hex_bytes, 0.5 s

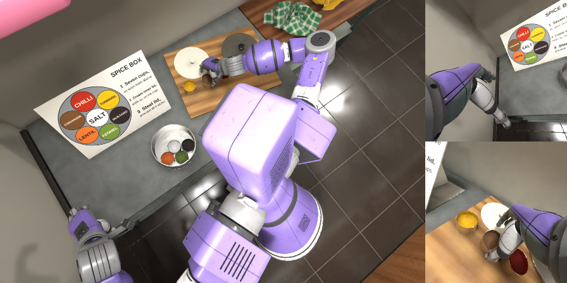R 29 986 559, -12 99 -9, -60 0 80, 46, tips 15 5 124, 15 89 126, 6 43 75, -10 41 66. L -278 735 -42, 0 100 0, 84 0 -54, 96, tips 15 12 123, 21 -106 124, 4 -106 125, -13 -107 122. Base. Camera 1060, 5 97 25, 100 -5 0

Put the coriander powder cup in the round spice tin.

7F17F88A38068017E4836800800800800800800800800800800800800800800800800800800000800800800800800800800800800800800800800800800
